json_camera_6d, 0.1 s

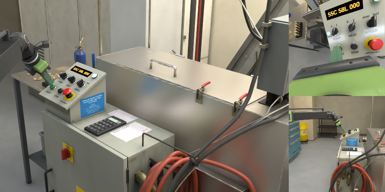R -405 -63 1635, 27 55 79, 75 39 -53, 0. Camera 1687, 1 -92 -39
{"arm": {"position": [-0.405, -0.063, 1.635], "rotation": [0.603, -0.735, 0.309, 0.751, 0.393, -0.530], "gripper": 0.000}}

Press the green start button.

{"arm": {"position": [-0.405, -0.090, 1.623], "rotation": [0.601, -0.741, 0.300, 0.752, 0.396, -0.527], "gripper": 0.000}}
